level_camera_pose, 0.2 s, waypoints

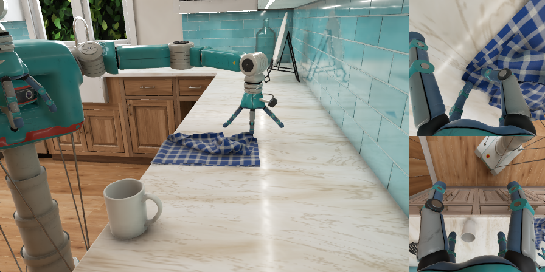R -402 168 601, 0 100 0, 81 0 58, 126, tips 0 -73 123, 72 0 123, 0 72 123, -72 0 123. L 150 344 953, 0 100 0, -17 0 -99, 26, tips 0 20 123, 96 0 108, 0 -20 123, -91 0 113. Camera 401, -1 36 93, 100 3 0
R399542400500600500581500558126t500500500i500500500m500500500r500500500 L537586488500600500483500401026t500500500i500500500m500500500r500500500

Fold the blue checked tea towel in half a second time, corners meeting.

L538586487500600500487500401032t500505500i499500501m500495500r496500496
